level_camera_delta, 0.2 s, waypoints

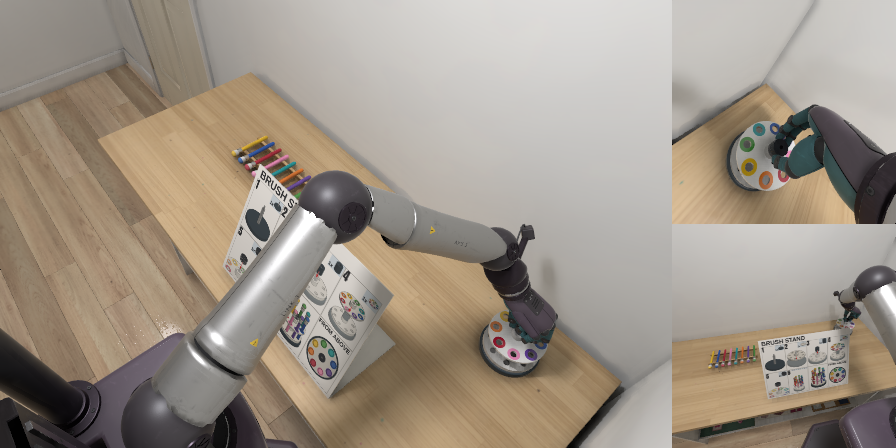R 384 889 427, 1 100 1, 79 0 -61, 19, tips 15 26 124, 23 61 125, 6 59 125, -10 43 56, -22 41 51. Base. Camera 1836, 0 79 62, 100 0 0

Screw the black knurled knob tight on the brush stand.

R497500504499547499485t503518495i499493498m500493497r500500500l501499501 B500500500
